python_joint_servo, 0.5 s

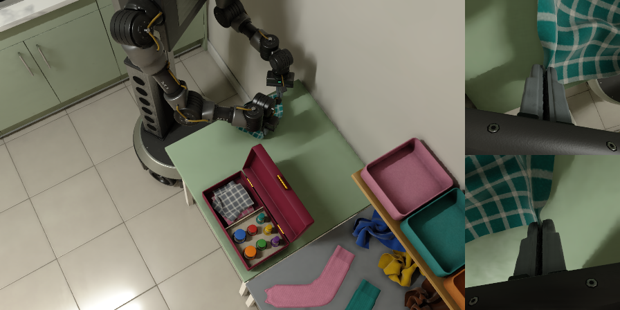R joints 23 2 -25 72 -62 -79 -3, 494 -92 70, 12 3 -99, 99 -3 12, 3. L joints 9 -4 -19 87 -10 -87 -42, 475 98 77, 15 -7 -99, -94 -32 -11, 3. Torso joints 944. Base. Camera 714 -936 1753, -16 37 -91, 89 46 3
right.servo_j([0.402, 0.034, -0.443, 1.249, -1.074, -1.376, -0.050])
right.gripper.move(0.003)
left.servo_j([0.152, -0.062, -0.329, 1.510, -0.172, -1.513, -0.739])
left.gripper.move(0.003)
torso.move(0.944)
base.move(0.000, 0.000, 0.000)

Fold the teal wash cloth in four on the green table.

right.servo_j([0.156, -0.065, -0.130, 1.660, -1.263, -1.571, -0.078])
right.gripper.move(0.006)
left.servo_j([0.075, -0.023, -0.365, 1.742, -0.263, -1.514, -0.822])
left.gripper.move(0.002)
torso.move(0.945)
